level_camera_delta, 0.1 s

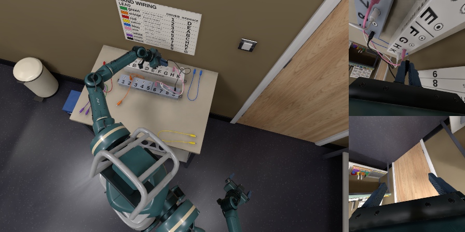R 387 1245 91, 52 71 48, -68 0 73, 110. L -18 1192 797, 69 71 13, -18 0 98, 10. Base. Camera 1344, 3 93 35, 100 -3 0

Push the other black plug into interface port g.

R500500500 L502530504500500500490 B500500500
